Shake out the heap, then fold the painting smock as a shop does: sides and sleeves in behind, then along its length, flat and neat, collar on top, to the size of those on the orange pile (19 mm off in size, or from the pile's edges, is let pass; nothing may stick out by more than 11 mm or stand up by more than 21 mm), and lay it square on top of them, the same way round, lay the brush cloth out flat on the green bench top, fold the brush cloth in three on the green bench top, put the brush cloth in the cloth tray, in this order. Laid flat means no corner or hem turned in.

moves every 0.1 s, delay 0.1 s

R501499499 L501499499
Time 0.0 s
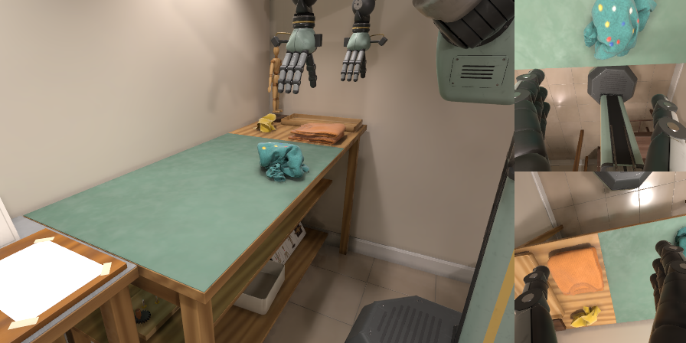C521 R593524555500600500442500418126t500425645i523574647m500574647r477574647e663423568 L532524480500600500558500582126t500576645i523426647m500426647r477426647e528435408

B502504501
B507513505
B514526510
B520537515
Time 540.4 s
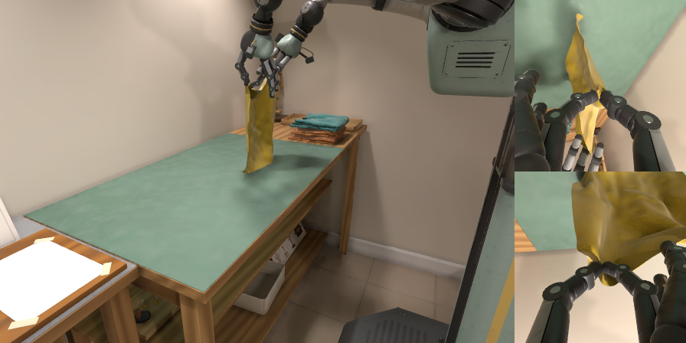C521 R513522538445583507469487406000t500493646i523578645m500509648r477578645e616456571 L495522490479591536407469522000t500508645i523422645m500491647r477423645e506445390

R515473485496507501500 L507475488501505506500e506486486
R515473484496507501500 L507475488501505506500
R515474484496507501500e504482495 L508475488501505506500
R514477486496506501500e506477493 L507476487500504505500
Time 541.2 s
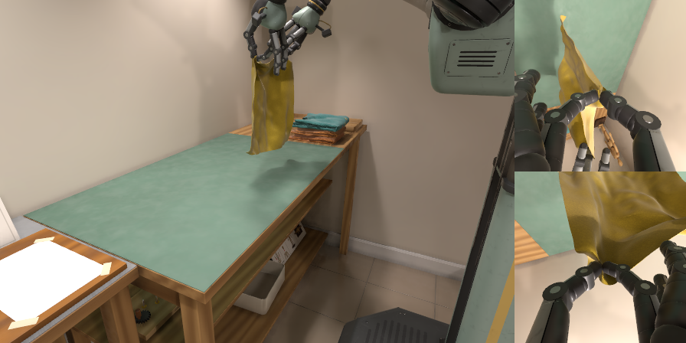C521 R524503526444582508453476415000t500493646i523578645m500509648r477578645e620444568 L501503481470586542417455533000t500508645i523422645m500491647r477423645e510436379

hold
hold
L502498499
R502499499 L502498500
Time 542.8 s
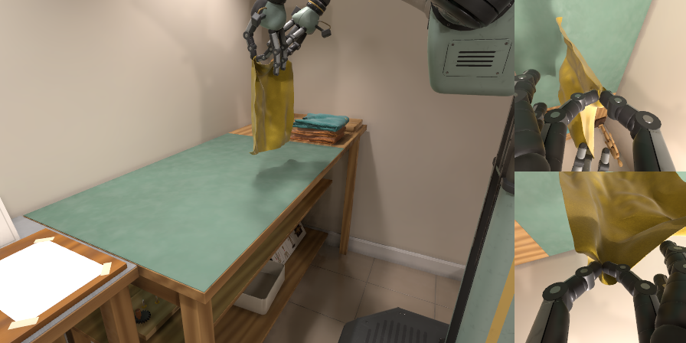C521 R524503526444582507453476415000t500493646i523578645m500509648r477578645e620444568 L501503482470586541417455533000t500508645i523422645m500491647r477423645e510436380

hold
hold
hold
hold
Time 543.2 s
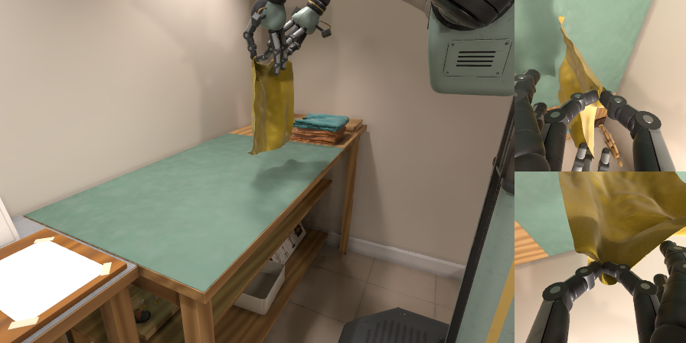C521 R524503526444582507453476415000t500493646i523578645m500509648r477578645e620444568 L501503482470586541417455533000t500508645i523422645m500491647r477423645e510436380

hold
hold
hold
hold
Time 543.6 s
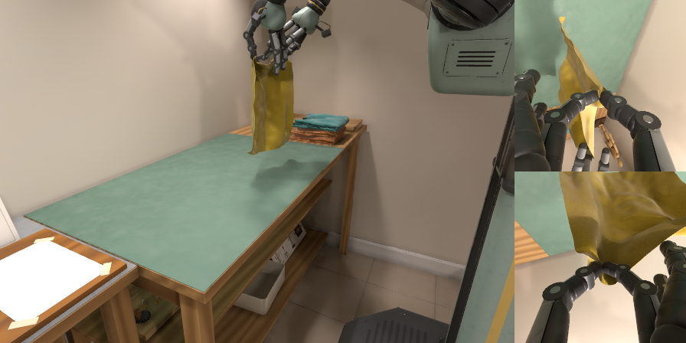C521 R524503526444582507453476415000t500493646i523578645m500509648r477578645e620444568 L501503482470586541417455533000t500508645i523422645m500491647r477423645e510436380

hold
hold
hold
R511502495499500498500 L510502492499500499500
R521505490499499497500e508493499 L519505486498500498500
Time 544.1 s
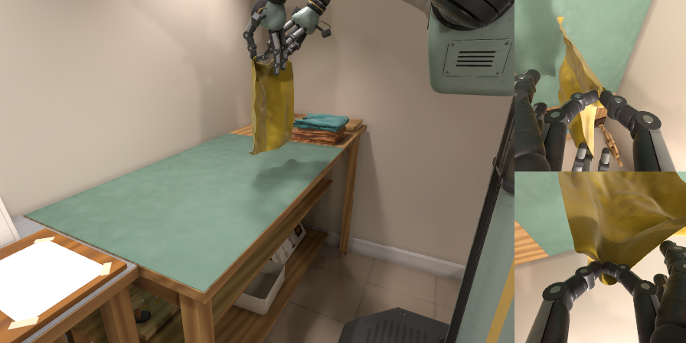C521 R525503526444583507453476415000t500493646i523578645m500509648r477578645e620444568 L501503481470586541417455533000t500508645i523422645m500491647r477423645e510436380

R525505487499499496500e510488497 L522505483498501497500
R524504486498499496500 L522505483498501497500
R523506485498499496500 L521506484498501497500
R522508486498499495500 L520507485497501497500
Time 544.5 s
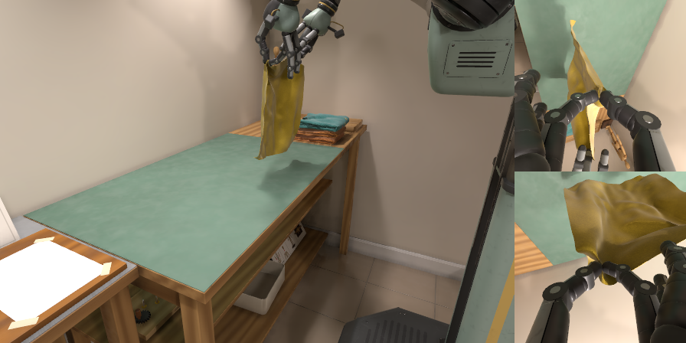C521 R535506520449586504453476415000t500493646i523578645m500509648r477578645e624441568 L510506474474588539416460535000t500508645i523422645m500491647r477423645e511436376

R521507487498499495500e502497499 L520507485497501497500
R521507488498499496500 L520507485498501497500
R517507490499499496500 L517507488498501497500e501500496
R513508492499499495500 L513508492497501497500
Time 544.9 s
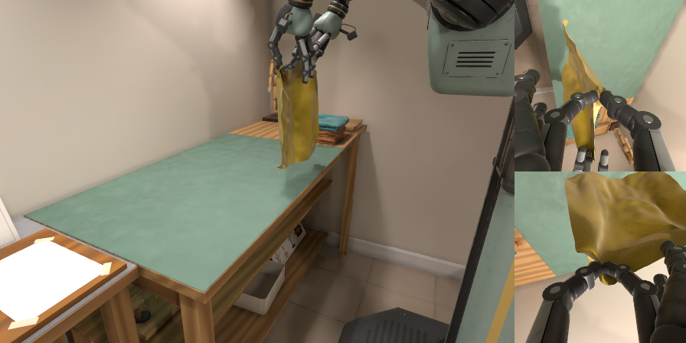C521 R544510515454589501453477415000t500493646i523578645m500509648r477578645e626440568 L519510468479591536414465538000t500508645i523422645m500491647r477423645e511437373

R510508493498499495500 L510508495497501497500
R510509494498499496500 L510509495498501497500
R510509495499499496500 L510509494498501498500
R510509495499499496500 L510509494498501498500
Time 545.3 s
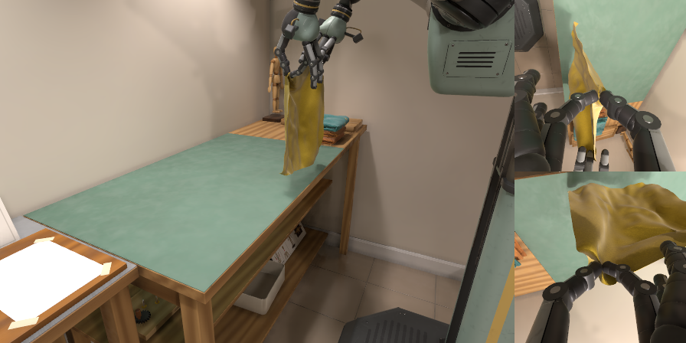C521 R548514512460592499453479414000t500493646i523578645m500509648r477578645e625441568 L523514465483593533414470540000t500508645i523422645m500491647r477423645e511437373

R505508497 L506508497
R499508500499500499500 L500508500
R495508502 L496508502
R494509503 L494509504
